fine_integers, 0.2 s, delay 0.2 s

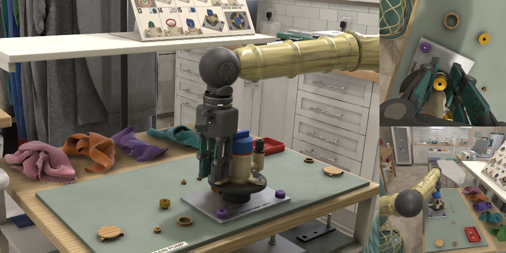R 621 -154 107, 0 0 -100, 100 -4 0, 22. Camera -42 660 533, 64 -71 -30, -73 -68 3
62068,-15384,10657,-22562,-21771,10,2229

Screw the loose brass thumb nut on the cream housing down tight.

62897,-15644,10526,-26797,-16453,-57,1462
